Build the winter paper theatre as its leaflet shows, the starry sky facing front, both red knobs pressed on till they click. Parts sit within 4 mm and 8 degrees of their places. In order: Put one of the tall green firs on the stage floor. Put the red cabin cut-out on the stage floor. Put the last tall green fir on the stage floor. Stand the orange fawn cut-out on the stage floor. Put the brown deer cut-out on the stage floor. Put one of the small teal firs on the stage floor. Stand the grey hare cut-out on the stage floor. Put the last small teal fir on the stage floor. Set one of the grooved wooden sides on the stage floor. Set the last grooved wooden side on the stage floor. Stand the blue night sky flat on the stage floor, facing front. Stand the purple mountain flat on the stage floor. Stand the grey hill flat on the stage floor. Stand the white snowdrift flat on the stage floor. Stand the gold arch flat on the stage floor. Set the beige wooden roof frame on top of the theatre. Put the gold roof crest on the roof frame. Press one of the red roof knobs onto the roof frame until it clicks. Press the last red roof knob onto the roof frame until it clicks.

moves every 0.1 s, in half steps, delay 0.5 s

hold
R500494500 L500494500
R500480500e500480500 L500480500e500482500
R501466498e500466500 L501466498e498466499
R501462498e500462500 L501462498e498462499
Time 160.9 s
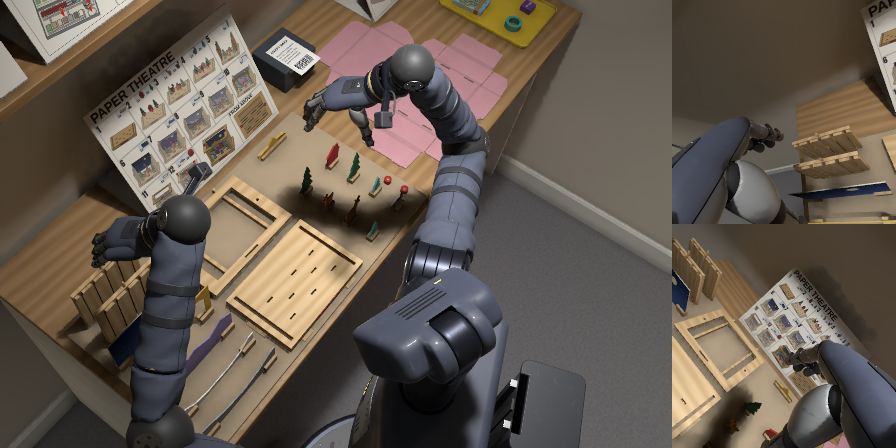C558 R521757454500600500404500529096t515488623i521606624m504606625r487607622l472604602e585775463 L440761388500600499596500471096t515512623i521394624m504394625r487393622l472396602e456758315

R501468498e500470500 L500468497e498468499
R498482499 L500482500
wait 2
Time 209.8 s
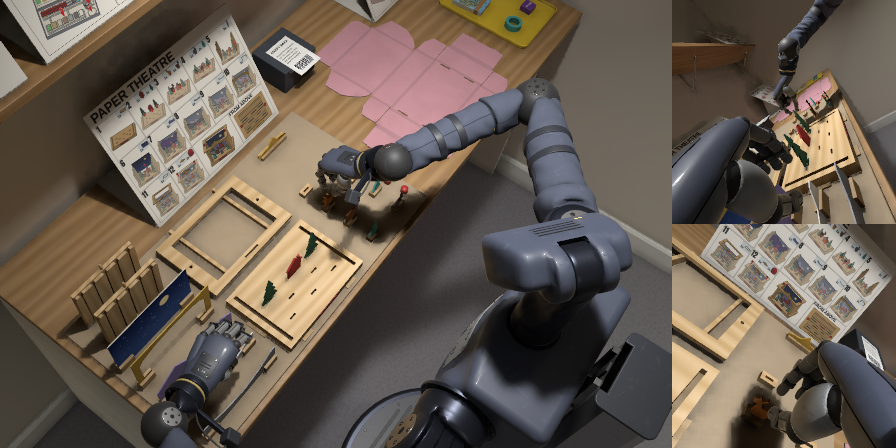C558 R521820465491599505420490559005t515532624i515562626m506543574r490540566l479539559e619761481 L478809367524585548462553424031t515476624i521430626m504430626r488429622l473428609e493787259

hold
R500500500
Rt500504500i500494500
Rt500505500
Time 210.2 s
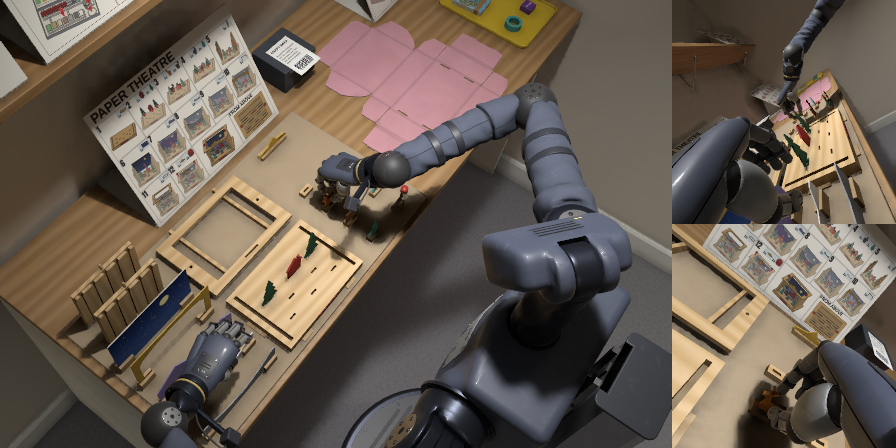C558 R521826465491599505420489559005t515532624i515562626m506543574r490540566l479539559e618765480 L478809367524585548462553424031t515476624i521430626m504430626r488429622l473428609e493787259

Ri501493500
Rt500504500i501493499
Rt500504500
Rt500503500i500498499
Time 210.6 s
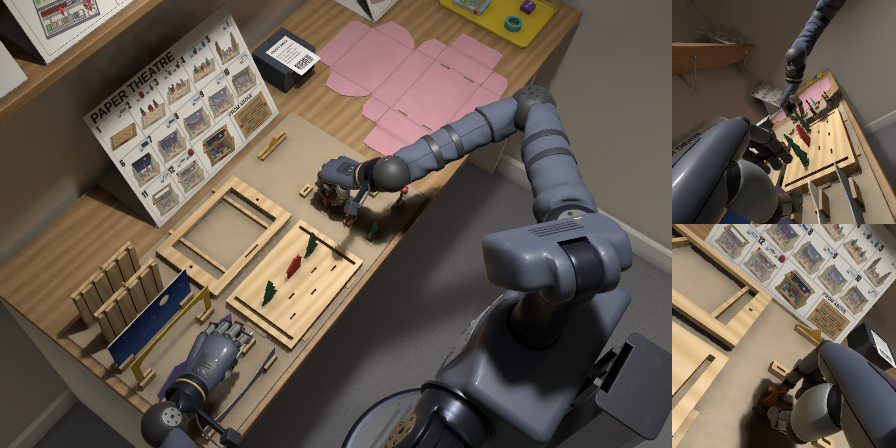C558 R521828465490599505420489559005t515532624i515562626m506543574r490540566l479539559e618766480 L478809367524584548462553424031t515476624i521430626m504430626r488429622l473428609e493787259

Rt501504498i501494498m500500499r500500499
Rt501507497i502491497m500500497r500500497l500500497
hold
R500492500m500500497r500500497
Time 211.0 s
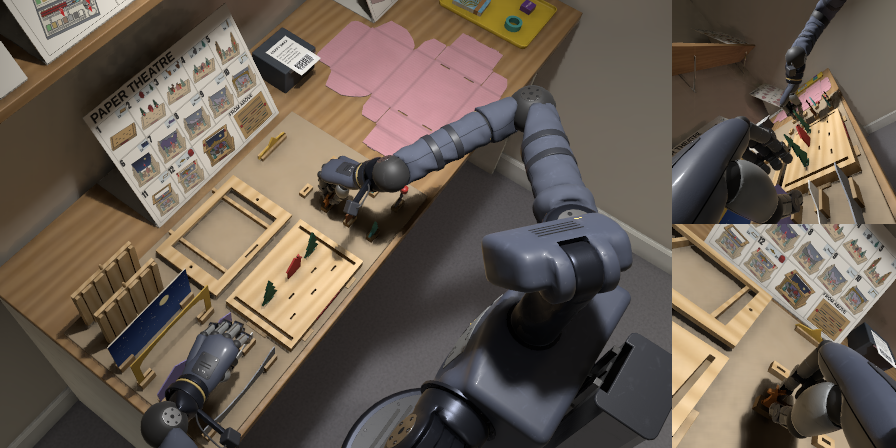C558 R521828465490599505420489559000t515537625i516554626m506543575r490540566l479539559e618766480 L478809367524585548462553424031t515476624i521430626m504430626r488429622l473428609e493787259

R501486498m500500497r500500497l501501498
R501482498m500500497r500500497l501501498
R501480498m500500497r500500497l501501498e499482502
R498464496503500503500m500500497r500501497l500500498e499482502
R499446489507502504500e494482501
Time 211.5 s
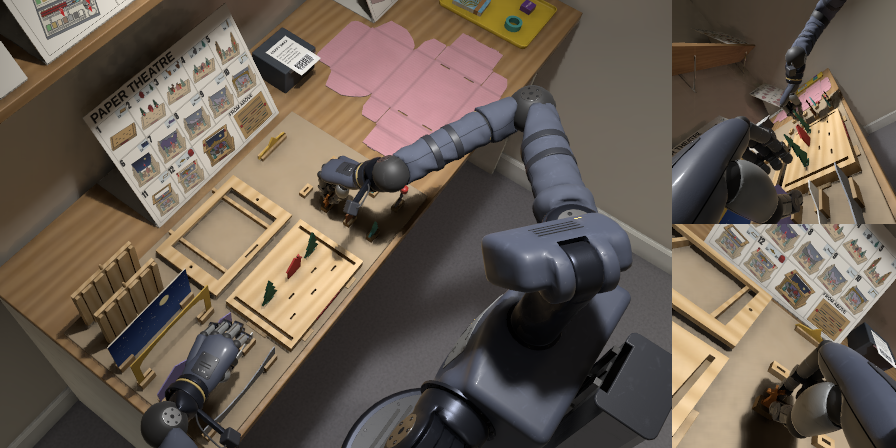C558 R521828465490599505420489559000t515538624i517553626m506543572r490540564l479539557e618766480 L478809367524585548462553424031t515476624i521430626m504430626r488429622l473428609e493787259

R497430472512504505500m500501498l500501498e482480500
R493420452513504506500e466474500
R490422437515504507500m500501498r500501499e446472496
R488430427515504507500
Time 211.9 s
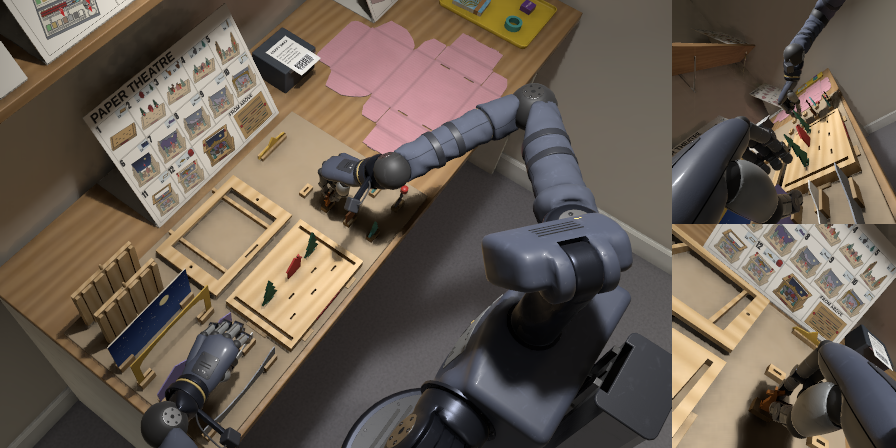C558 R521825465490599505420489559000t515538624i517553626m506543568r490540561l479540555e618764480 L478809367524585548462553424031t515476624i521430626m504430626r488429622l473428609e493787259

R485444418515506507500
R483456411515506507500
R484478403518504507500
R484502403518504507500e376504452
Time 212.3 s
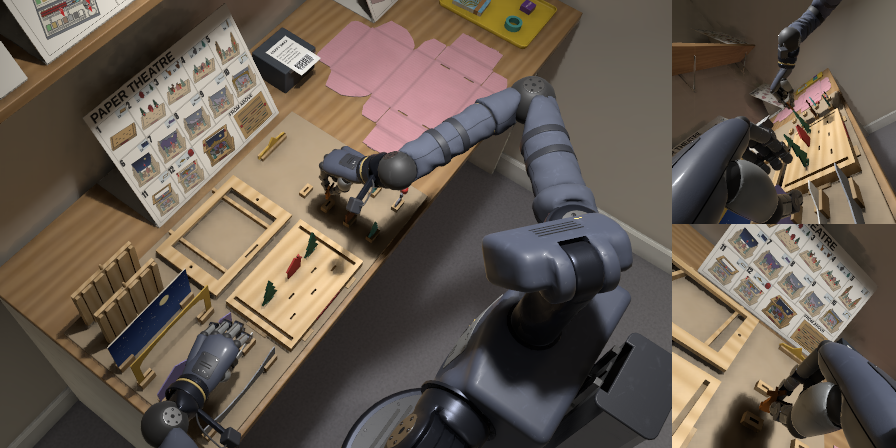C558 R520810459486598513422481560000t515538624i517553626m506544566r490541558l479541552e615759481 L478809367524585548462553424031t515476624i521430626m504430626r488429622l473428609e493787259

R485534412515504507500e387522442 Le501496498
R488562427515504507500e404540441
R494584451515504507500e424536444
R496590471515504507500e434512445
